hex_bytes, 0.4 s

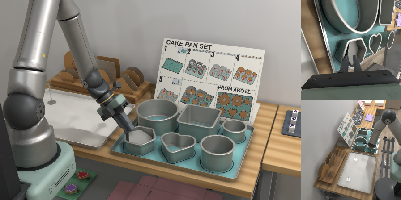R -106 823 1257, 56 79 -24, 73 -61 -32, 14. Base. Camera 1736, -2 49 87, 100 3 0

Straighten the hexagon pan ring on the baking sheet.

8078786779028067FED98800800800
